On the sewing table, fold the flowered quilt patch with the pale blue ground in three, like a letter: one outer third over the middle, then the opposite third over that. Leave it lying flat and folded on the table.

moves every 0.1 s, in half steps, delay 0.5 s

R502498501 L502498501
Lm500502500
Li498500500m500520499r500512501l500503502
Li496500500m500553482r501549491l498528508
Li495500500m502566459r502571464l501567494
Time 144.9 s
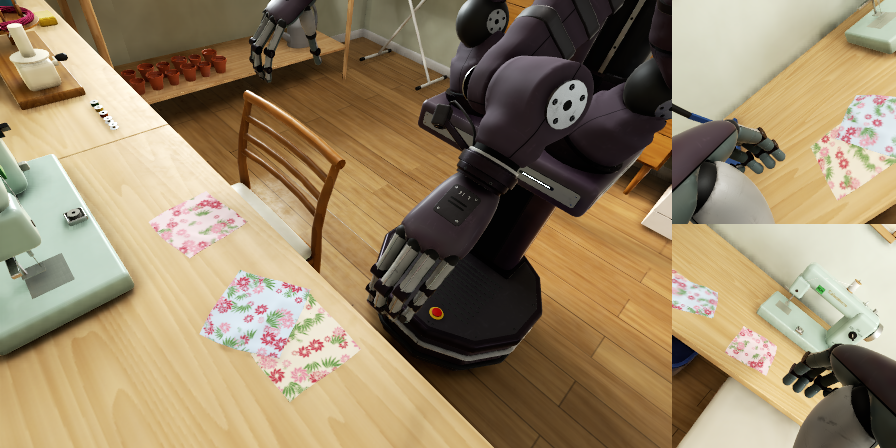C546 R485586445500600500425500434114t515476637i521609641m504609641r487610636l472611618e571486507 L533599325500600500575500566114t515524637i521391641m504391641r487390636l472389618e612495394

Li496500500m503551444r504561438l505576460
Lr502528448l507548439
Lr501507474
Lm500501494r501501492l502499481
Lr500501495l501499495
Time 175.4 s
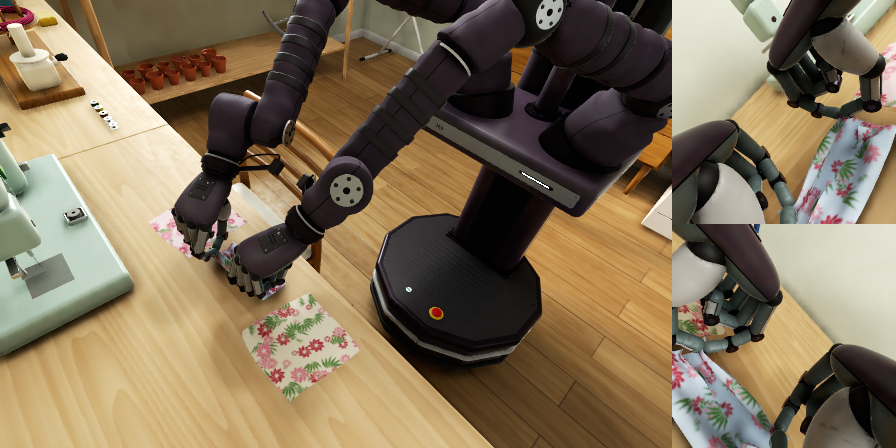C546 R456637360489597479470477408000t516530622i518543624m507537567r491535560l478535554e515537457 L478638343482597486590522539000t516470622i518456623m507463568r491464560l478466554e573540406

Re505498493
hold
hold
hold
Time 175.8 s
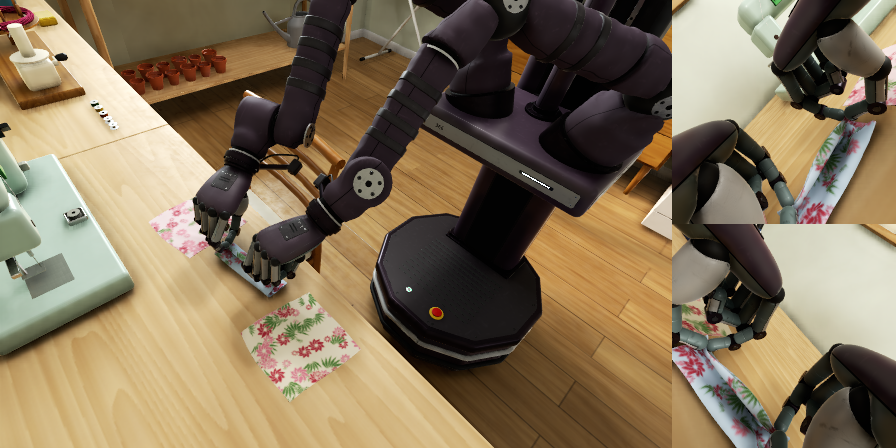C546 R459638364482594471471466410000t516530622i518543624m507537567r491535560l478535554e518531455 L481639347475594478587532537000t516470622i518457623m507463568r491464560l478466554e572544420

R502498501
hold
R503494499503500497500t501503498i501497497m500500502r500500501 L503496499503500497500t501498499i501503498m500500501r500501501l500500501
R504490500507500494500t500499499i500505499m499501504r500498505l500498504 L503492499508500492500t500501499i499495499m500501505r500502505l500501504
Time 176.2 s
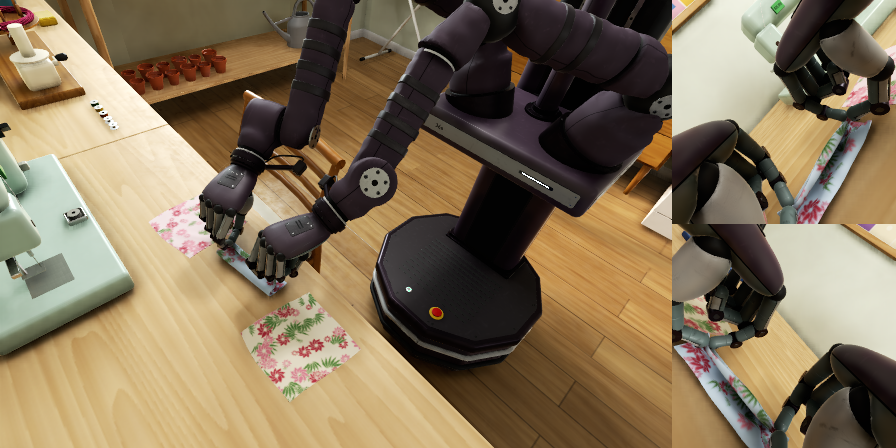C546 R460639365480593468472464411000t516530622i518543624m507537567r491535560l478535554e519530454 L482639347472593475586536536000t516470622i518457623m507463568r491464560l478466554e571547427

R504484495515498491500t500495499i499514499m500497507r500498507l500497507 L499486497512498488500t500505500i498486499r500502507l500502506
R502480490522496488500t499494500i498515500m500498509r500499507l500497507 L495482496519498482500t500506501i498485500m500500508r500501507l500501506
R499482482528496484500m500499507r500499506l500499505 L487484495523496477500t500505500i498488500r500502506l500501505
R494490478532496481500t500500501i499502500m500501506 L482488490524496473500t500500499i500498500m499501506l500501503
R489498480532496481500t501505500i501495500 L480494490524496473500t500494499i500505500r500501502l500501502
R488506486529496482500i501495500 L483500489523498475500t500495500i500505500
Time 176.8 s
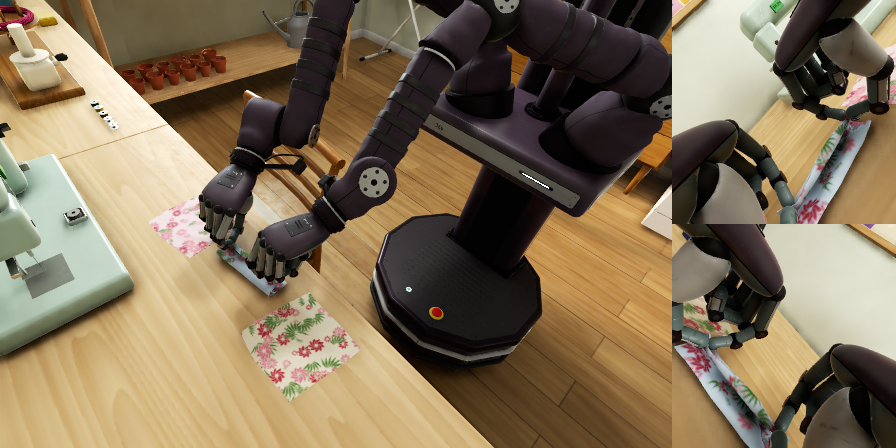C546 R460638365481593470471465411000t517530622i518545623m507537569r491535561l478534555e519530454 L482639347474593476587534536000t516470622i519455623m507464569r491465561l478466555e572546425

R490508492525498487500t501505500i501495500 L489502489521498481500i500505500m500500501
R497508497520498489500t500502500i500495500 L495502491517498485500t501499500i501506499
R501506498512498492500i500495500 L498500495511498489500i501506500
Rt500501500i500495500 L501500498t501498500i501505500
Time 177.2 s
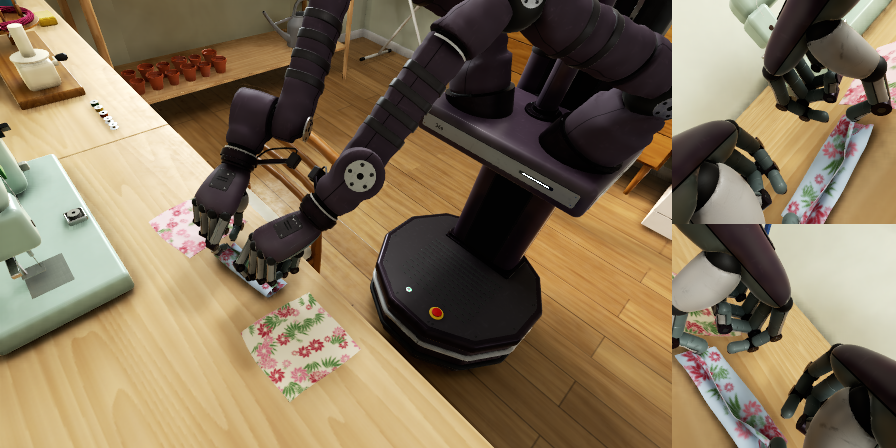C546 R461637363489598483472480406007t516525622i516559623m507535578r491532569l478532562e517532457 L481638347485598486589519541008t516475622i516440623m507464578r491468570l478468562e574538412

Rt500502500i500495500 L502500501503500497500t500497500i500505500
Rt501503500i501496500 Lt500497500i500505499
Rt500504500 Lt500497500
Rt500504500 Lt500497500
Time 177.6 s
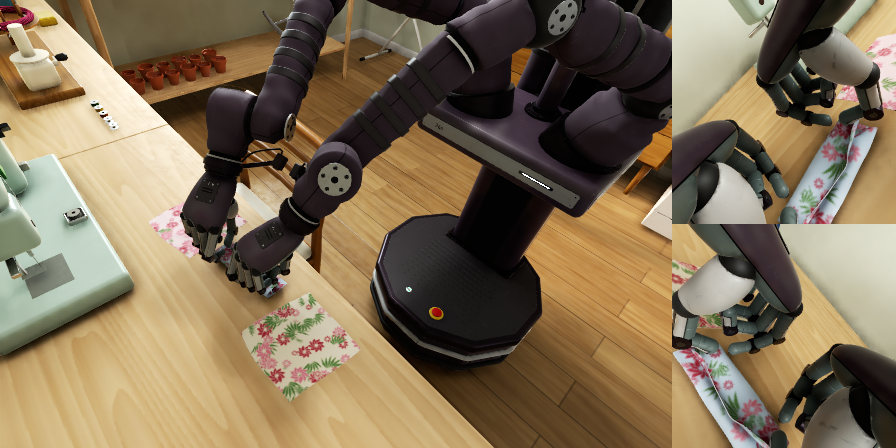C546 R459639362498600498472498404000t517531622i517552623m507535580r491532570l478532562e511545459 L479639346499600498590502543000t517470622i517447623m506466579r491468570l478468563e576538392

Lt500497500i500502500
R503502499502500501500t501504499 L504504502t500497500
R503510499t500500499i500498499m499500499 L507510505t501496500i501502500
R504514500t500501499i500496498m500500497r500500498l500500498 L510516508501500503500t500500499i501502498
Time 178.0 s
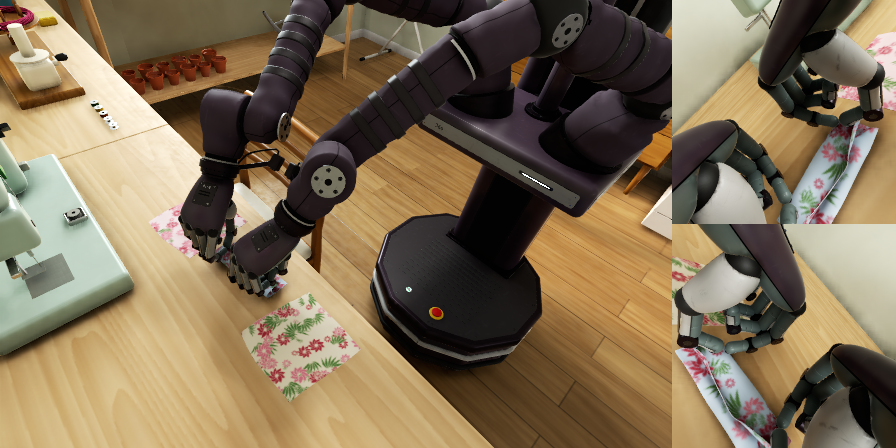C546 R459639362500600500473500404000t517532622i517547624m507535580r491532570l478532562e511546459 L479639347501600500590499544000t517467622i517452623m507465579r491468570l478468563e577539391

R507514505t500501499m500500496r500500496l500500497 L511516509t500499499i501504498m499499497r500499497l500500498
R510512508t501503498i501496497m500500496 L511512509m500500496r500500496l500500497
R512510512t501504498i501496497m500500496r500500496l500501497 L511510511t500498499m500500496r500500496
R514508514m500500496r500501496l500501497 L512508512m500500496r500499497l500499497
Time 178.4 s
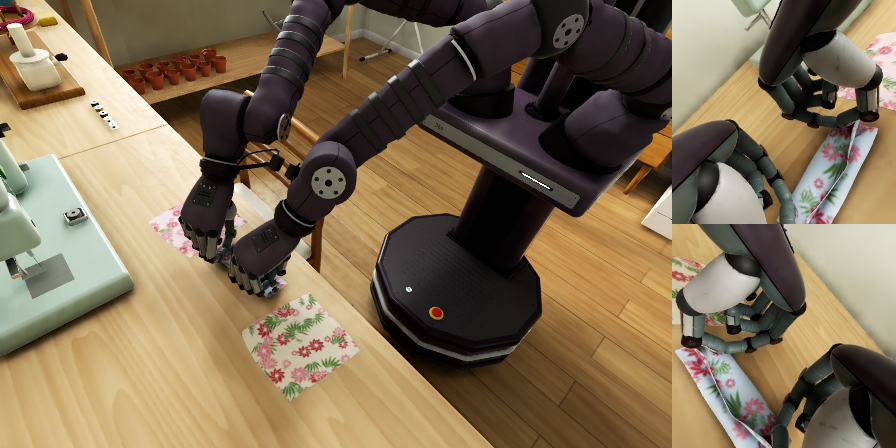C546 R459639362500600500473500404000t517535622i518547624m507535580r491532570l478532562e511546459 L479639347501600500590500544000t517465622i517453624m507465579r491468570l478468563e577539391

R514506514m500500496l500501497 L512506512t500497499i501504498r500499497
R514506514m500500496r500501497l500501497 L512506512t501496498i501504497m500500496r500499497l500499497
R512506512m500500496r500501497l500501497 L511506509m501500496r500499497l500499497
Rm500501497 Li500504498r500499497l500499497
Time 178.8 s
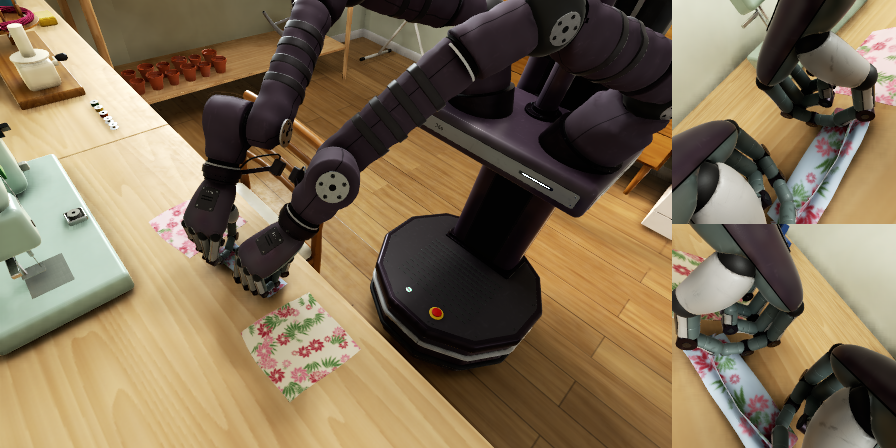C546 R460642363500600500473500404000t517535622i518546623m507535576r491532566l478532560e511546458 L480642348500600500590500544000t517465622i518454623m506465576r491467567l478468560e576539392

Rm500501498r500502498l499501498 L505500504m500499497r500499497
Lr500499498l500499498
Lt500496499m500499498
Lm500499499
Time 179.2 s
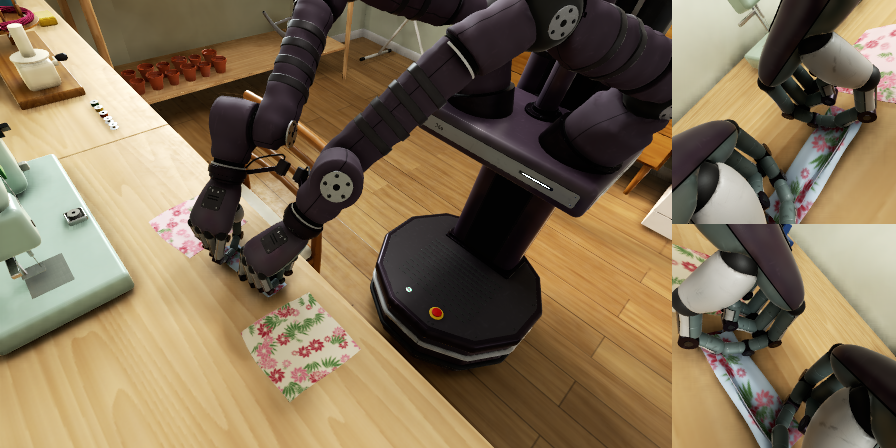C546 R461643365500600500473500404000t517535621i518545623m507535571r491533562l478533556e511544459 L482643350500600500590500544000t517465621i519454623m506465572r491466563l478467557e576538394

hold
hold
R504490502 L504490500
R506474502 L506474500
R506452507t500501500i500499499m500500501r500499501l501500501 L513452501t500499499i500501498m500500501r500500501l500500501
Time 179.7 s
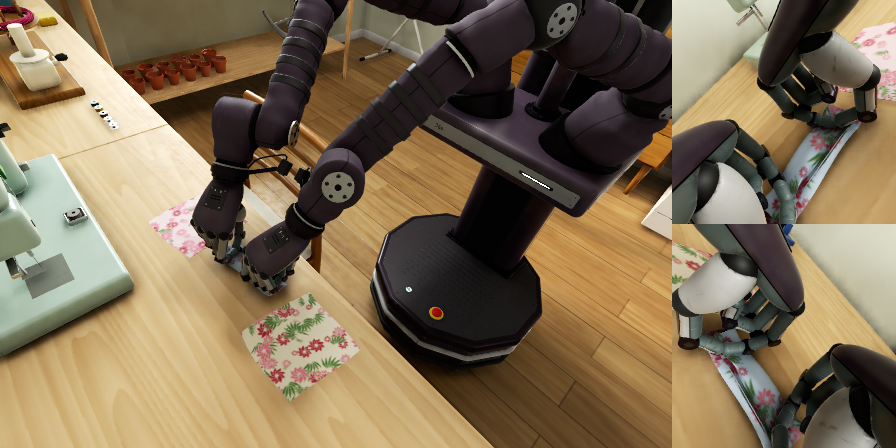C546 R462644366500600500473500404000t517535621i518545623m507536568r491536559l477534553e511544460 L482644350500600500590500544000t517465622i518455623m507463568r491465560l478466554e576538395

R505432515t499492502i499510500m500501504r500498505l501498504e503468529 L523428501498500499500t499508501i498490500m500499504r500502505l500502504
R504418528t497483501i497520500m500499505r500498507l501499506 L537416500t497517501i497480500m500500507r500502507l500502506
R502416542t498482500i498520500m499499510r500499507l500499506 L554416501t497518501i497480500m500502510r500501507l500501506
R503422551t499487499i498515500m499498508r500499506l500499506 L565424501t499513500i498485499r500501506l500501505
R501432559r500499504 L572434500t500506499i499493500m500501505
R502448557m500500502 L566450502m500500502r500501502l500501502
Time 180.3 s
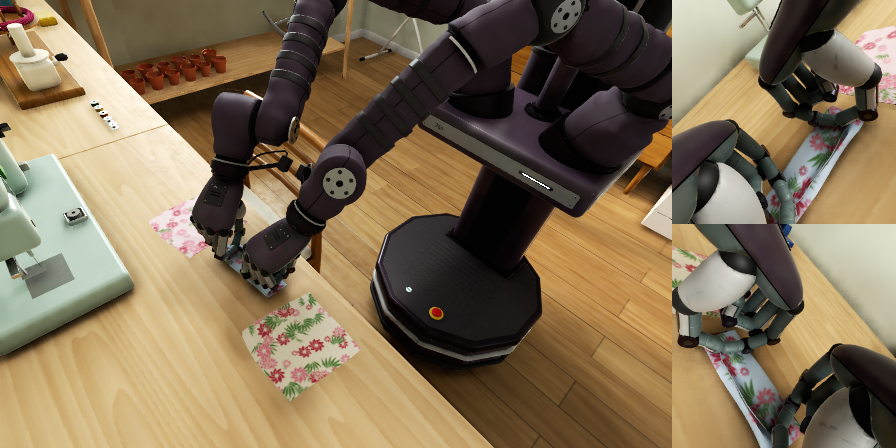C546 R462641366500600500473500404000t517535621i518546623m507536568r491535560l477534553e512542461 L483641350500600500590500544000t517465622i518454623m507463568r491465560l478466554e577535395

R501462548 L556464502
R504476532 L539478501
L524488499
R503494508
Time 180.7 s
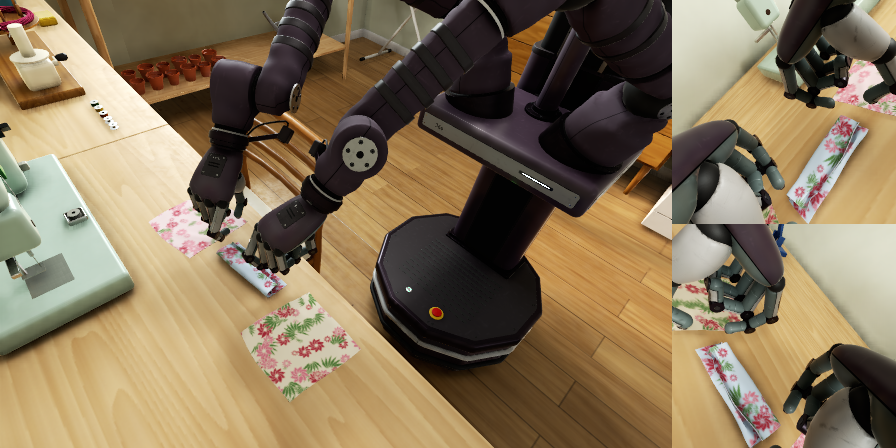C546 R462628373500600500473500404021t515516622i515568623m506535579r491533569l478532562e513532470 L491627350500600499590501544021t515484622i515432622m507465578r491467569l478468561e585520397

hold
hold
hold
hold
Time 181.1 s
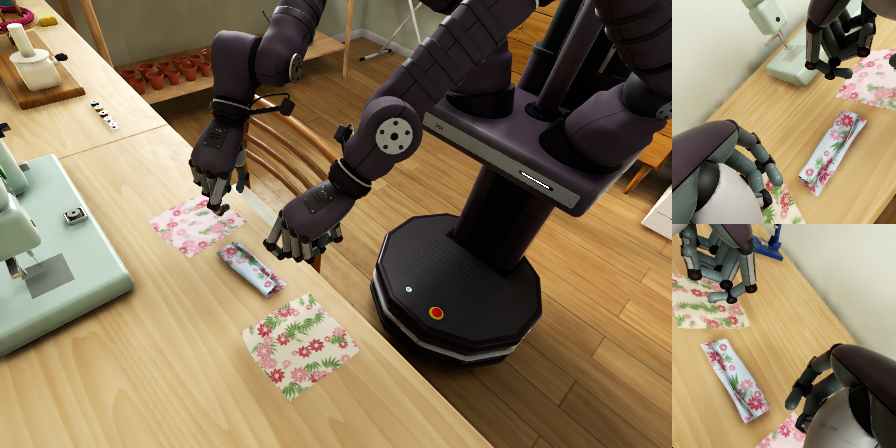C546 R462622379500600500473500404023t515515622i515570623m506535580r491532570l478532563e514528475 L498622351500600499590501544023t515486622i515430623m507465580r491468570l478468563e589514398

L502498501500498500500
hold
hold
L503498499500500500500
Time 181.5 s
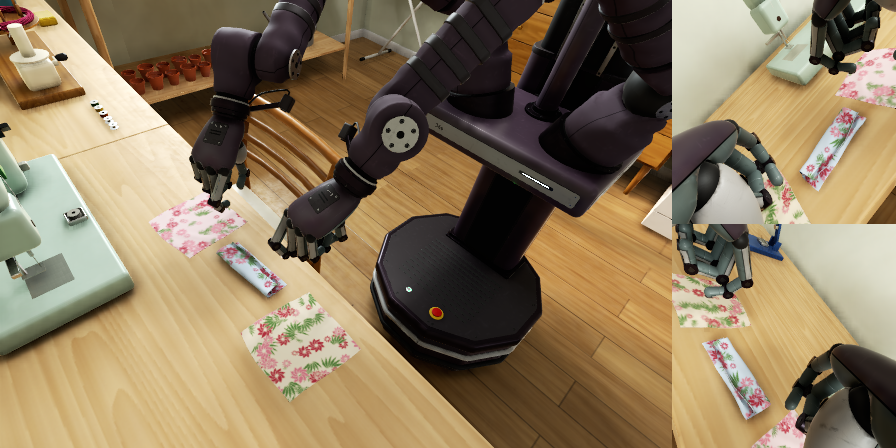C546 R462622380500600500473500404023t515515622i515570623m506535580r491532570l478532563e514528476 L499622351500600500590500544023t515486622i515430623m507465580r491468570l478468563e590513398

hold
hold
hold
hold
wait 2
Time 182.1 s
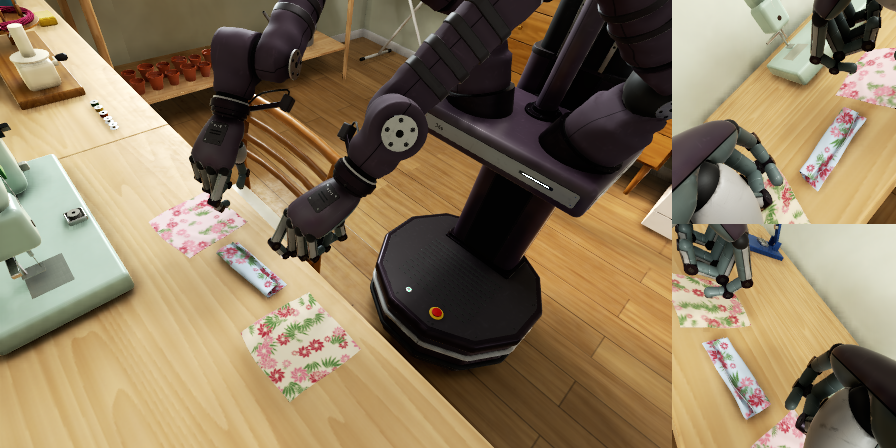C546 R462622380500600500473500404023t515515622i515570623m506535580r491532570l478532563e514528476 L499622351500600500590500544023t515486622i515430623m507465580r491468570l478468563e590513398

hold
hold
hold
hold
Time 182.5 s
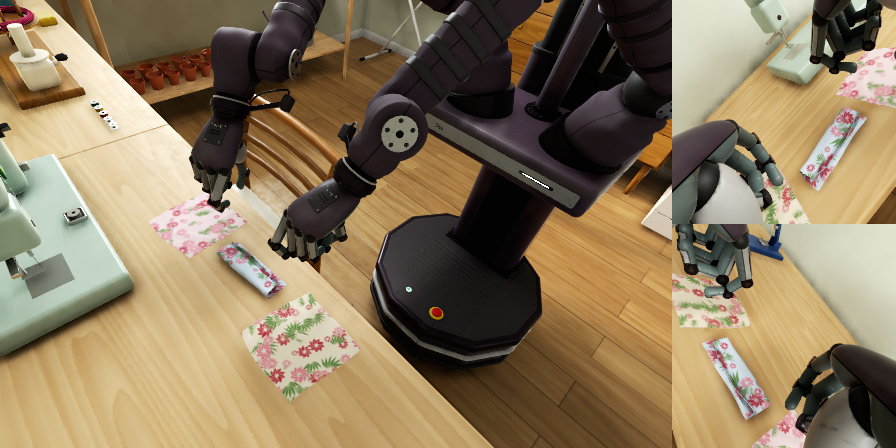C546 R462622380500600500473500404023t515515622i515570623m506535580r491532570l478532563e514528476 L499622351500600500590500544023t515486622i515430623m507465580r491468570l478468563e590513398

hold
hold
hold
hold
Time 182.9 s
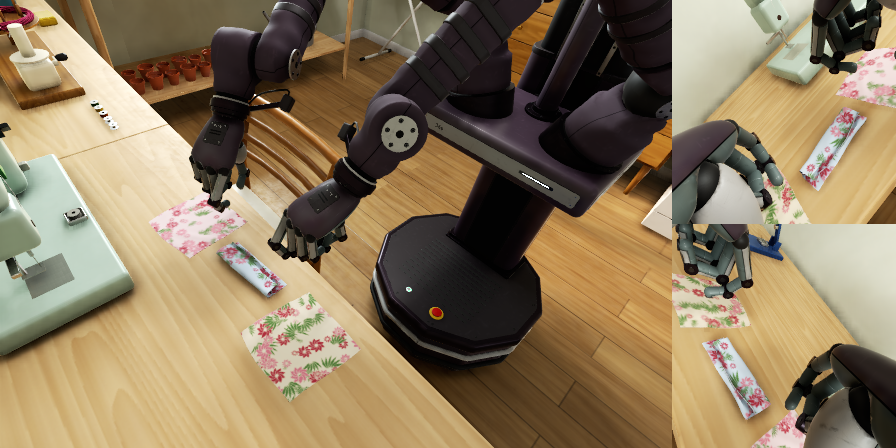C546 R462622380500600500473500404023t515515622i515570623m506535580r491532570l478532563e514528476 L499622351500600500590500544023t515486622i515430623m507465580r491468570l478468563e590513398

done
